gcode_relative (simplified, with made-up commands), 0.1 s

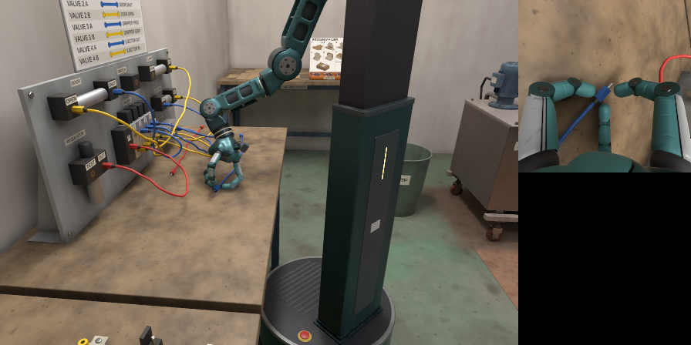R 132 379 811, -35 56 -75, 54 78 33, 31, tips 0 -24 136, 21 12 136, -21 12 136. Base. Camera -689 864 1290, 71 -56 -42, -63 -78 -2

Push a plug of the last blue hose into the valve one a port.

G91 G1 X0.0 Y0.0 Z0.0 A0.0 B0.0 C0.0 S29.8
M100 (thumb) 0.0 3.8 -0.1
M100 (index) -1.3 -0.9 0.4
M100 (middle) 2.0 -1.0 -0.2
